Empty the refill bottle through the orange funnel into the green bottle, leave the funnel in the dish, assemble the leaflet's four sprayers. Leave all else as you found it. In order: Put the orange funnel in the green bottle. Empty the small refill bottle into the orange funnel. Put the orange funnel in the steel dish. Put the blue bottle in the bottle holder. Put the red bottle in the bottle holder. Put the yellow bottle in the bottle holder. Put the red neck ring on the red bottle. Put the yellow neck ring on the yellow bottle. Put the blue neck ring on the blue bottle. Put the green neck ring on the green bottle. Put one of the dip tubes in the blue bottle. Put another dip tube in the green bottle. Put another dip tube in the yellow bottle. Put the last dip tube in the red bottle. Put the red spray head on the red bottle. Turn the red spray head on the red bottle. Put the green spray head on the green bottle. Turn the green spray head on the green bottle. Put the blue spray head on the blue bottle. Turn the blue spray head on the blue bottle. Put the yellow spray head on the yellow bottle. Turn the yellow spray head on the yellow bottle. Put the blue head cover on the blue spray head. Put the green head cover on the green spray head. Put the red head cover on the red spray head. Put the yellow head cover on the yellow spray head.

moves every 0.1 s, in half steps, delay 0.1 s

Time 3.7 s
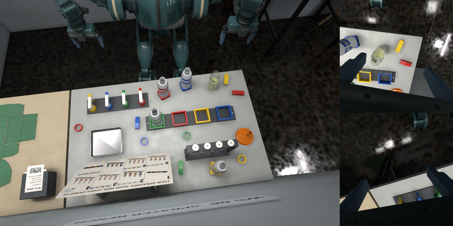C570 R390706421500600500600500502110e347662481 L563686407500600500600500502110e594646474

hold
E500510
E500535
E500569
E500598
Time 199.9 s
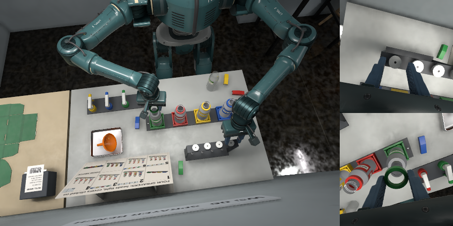C570 R473704335500600500400500504042e405646367 L554702297504595470401500487040e600639370

R498504498 L500504500
R498508498 L500506500
R500510498 L502508500
R500512500 L502508500
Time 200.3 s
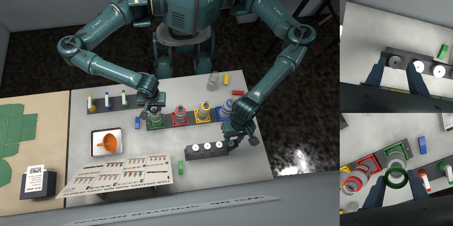C570 R473705334500600500400500504042e405647367 L554703297504595470401500487040e600639370

R500512502 L500508500
R498510502 L500508498
R498510500 L500508498
R500510500 L500508498
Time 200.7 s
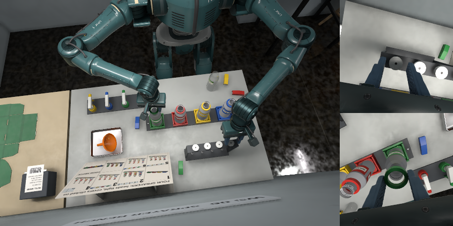C570 R472708334500600500400500504042e405648367 L554705297504595470401500487040e600640370

R500512500 L500508500
R500512500 L500508500
R500512500 L500508500500500500503
R500510500 L500508502
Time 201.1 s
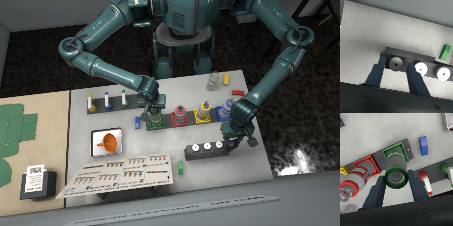C570 R472710334500600500400500504042e405649367 L554707296504595470401500487040e600641370

R498510500 L500508502
R498510500 L500508502500500500495
R500512500 L500510500
R500512500 L500510500
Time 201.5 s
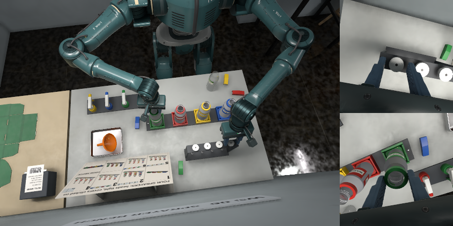C570 R472712334500600500400500504042e405650367 L554708297504595470401500487038e600642370

R500512502 L500510498
R500510502 L500508498
R500510500 L500506500
R502510500
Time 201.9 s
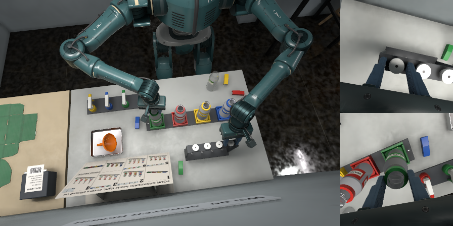C570 R472715335500600500400500504042e405651367 L554710296504595470401500487038e599643370

R502510500
R502510500
R500512500
R500510500
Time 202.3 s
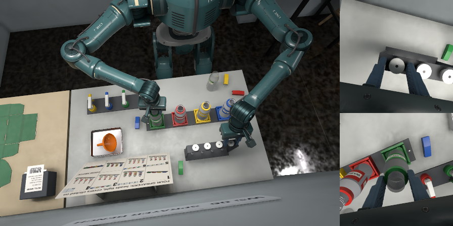C570 R473717335500600500400500504042e405651367 L554711297504595470401500487038e600643370

R500500500
hold
hold
hold
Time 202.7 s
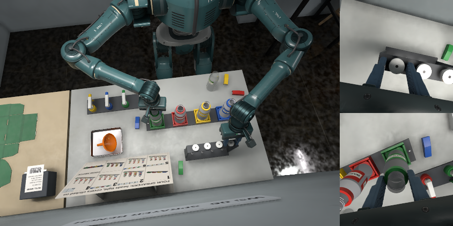C570 R473717335500600500400500504042e405652367 L554711297504595470401500487038e600643370

hold
hold
R500500500500500500514 L500500500500500500496
hold
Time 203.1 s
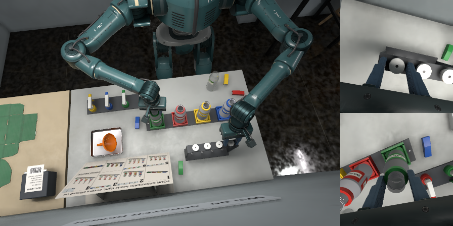C570 R473717335500600500400500504043e405652367 L554710297504595470401500487038e600643370

L500500500500500500496
hold
L500500500500500500496
hold
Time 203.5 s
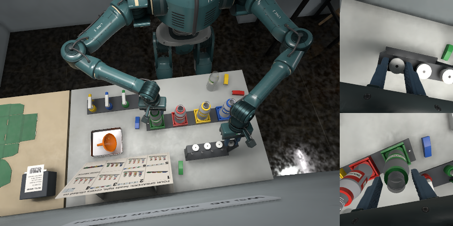C570 R473717335500600500400500504056e405652367 L554710297504595470401500487027e600643370

L500500500500500500496
hold
L500500500500500500496
hold
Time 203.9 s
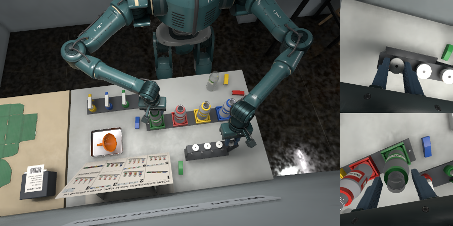C570 R473717335500600500400500504056e405652367 L554710297504595470401500487026e600643370

L500500500500500500506
hold
hold
R500494500 L500498500
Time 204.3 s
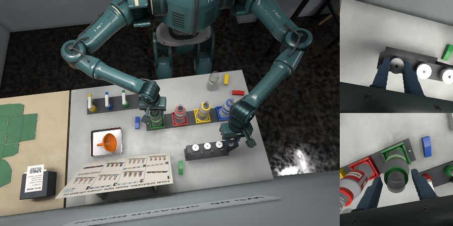C570 R473717335500600500400500504056e405652367 L554710297504595470401500487025e600643370

R500486500 L500496500
R500474500 L500492500
R500462498500500500503 L500488500
R501452496 L500480500
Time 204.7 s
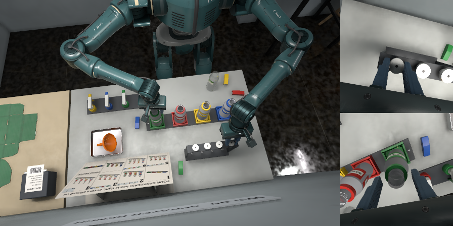C570 R473713335500600500400500504056e405651367 L554709297504595470401500487025e600643370

R503450494498500500496 L500474500
R508454487496498499500 L500468500
R515464480496494501496 L498462500
R522472469492492501500 L500456500
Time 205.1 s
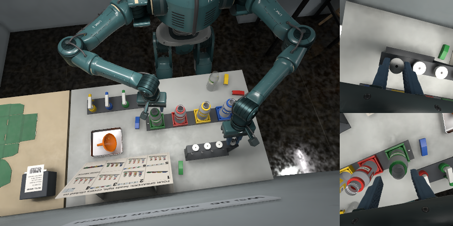C570 R474703332500600498400501503050e405647367 L554703297504595470401500487025e600640370

R527478461490492499496 L502454502
R530480457488490498500 L500452502
R530480455488490500496 L500452500
R530480453486490500500 L498450500
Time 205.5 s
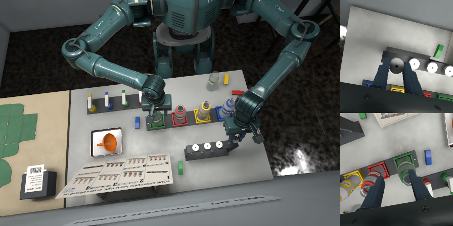C570 R480698324501600491400501496042e411645363 L554693297504595470401500487025e600636371

R530482453486490498500 L498452500
R527484459488490498500 L498454500
R525486465490492499500 L498460500
R519490474494494499500 L500472500
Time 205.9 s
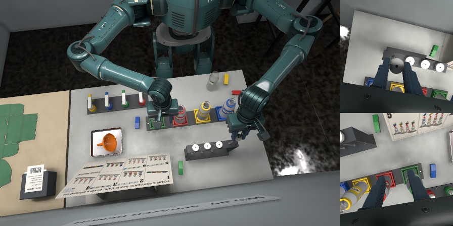C570 R486695315502598482401500489042e417644359 L554683297504595470401500487025e600631372

R510494483496498499500 L500482500
R505496491e504490499 L500492500
R501498496498500500500
hold
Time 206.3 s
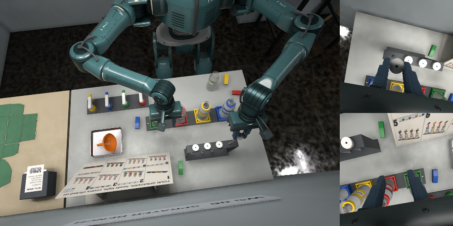C570 R488693312503598480401500488042e419642358 L554680297504595470401500487025e599629372

hold
L500500500
L500498500
L500496500
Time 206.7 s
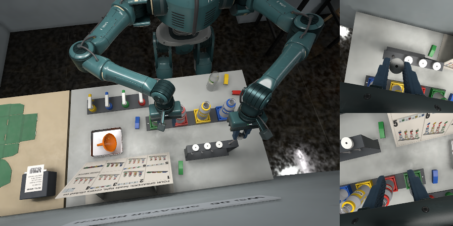C570 R488693312503598479401500487042e419642358 L554680297504595470401500487025e599629372

L500492500
L500490500
L502488500
L502488498
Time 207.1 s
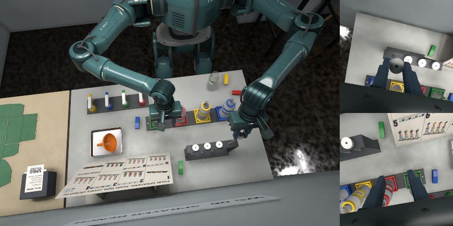C570 R488693312503598479401500487042e419642358 L554678297504595470401500487025e599629372

L502490498
L500490500
L500490500
L500488500
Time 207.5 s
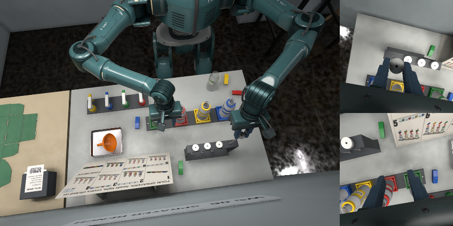C570 R488693312503598479401500487042e419642358 L554676297504595470401500487025e599628372

L500490500
L498490500
L498490500
L498488500
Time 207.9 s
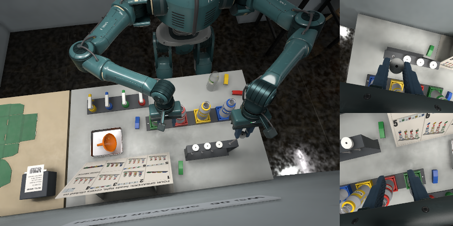C570 R488693312503598479401500487042e419642358 L554674297504595470401500487025e599627372

L500488500
L500488500
L500488500
L500488500
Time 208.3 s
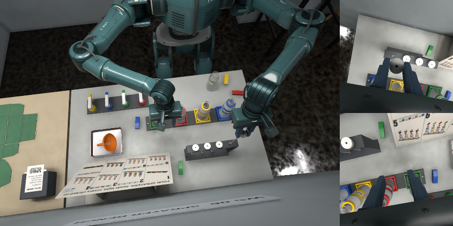C570 R488693312503598479401500487042e419642358 L554671297504595470401500487025e598626372

L502490498
L502494498
L500498500
hold
